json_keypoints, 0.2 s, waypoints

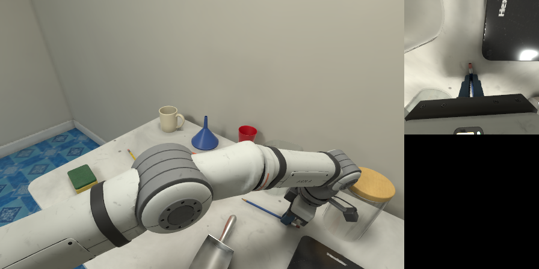R 302 -675 14, 15 19 -97, -78 63 0, 6. Camera -44 -387 556, 82 -10 -57, -10 -99 2
{"arm": {"points": [284.1, -697.1, 130.6, 312.4, -683.1, 14.1, 292.0, -666.5, 14.0]}}

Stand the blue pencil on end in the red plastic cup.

{"arm": {"points": [283.0, -694.4, 143.3, 310.0, -679.2, 26.9, 294.0, -666.4, 26.7]}}
